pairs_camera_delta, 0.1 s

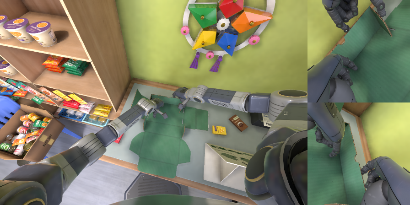R 161 -7 860, 10 48 87, -62 -66 43, 50, tips 16 2 124, 15 90 126, 6 44 74, -10 40 66, -22 39 60. L 30 58 882, 1 54 84, -52 72 -46, 53, tips 15 -3 124, 15 -99 124, 6 -44 74, -10 -40 66, -21 -39 59. Base. Head -6 57. Camera 1638, 0 -54 -84

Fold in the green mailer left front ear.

R: position x=-5 y=-2 z=+3 rotation rx=-2.7 ry=-3.1 rz=-0.2 grip=-2 thumb thumb_x=+1 thumb_y=+1 thumb_z=+0 index index_x=+0 index_y=+0 index_z=+0 middle middle_x=+0 middle_y=+0 middle_z=+1 ring ring_x=+0 ring_y=+0 ring_z=+0 little little_x=+0 little_y=+0 little_z=+0 | L: position x=-4 y=+14 z=+10 rotation rx=-0.2 ry=-0.4 rz=+0.0 grip=+5 thumb thumb_x=+1 thumb_y=+6 thumb_z=+0 index index_x=+0 index_y=+5 index_z=+1 middle middle_x=+0 middle_y=+0 middle_z=+0 ring ring_x=+0 ring_y=+0 ring_z=+0 little little_x=+0 little_y=+0 little_z=+0 | base forward=+0 left=+0 turn_left=+0.0
